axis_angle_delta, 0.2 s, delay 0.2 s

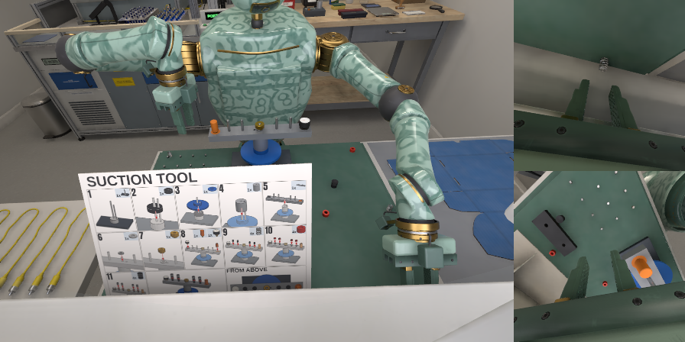R 420 -203 211, 0 -1 -100, -93 36 -1, 32. L 829 279 68, 71 -1 -70, -1 100 -2, 30. Base. Camera 986 -5 577, -72 -2 -70, 2 100 -5

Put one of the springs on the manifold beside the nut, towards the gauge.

left position: 0.3 0.0 -1.2
base: 0.0 0.0 0.0
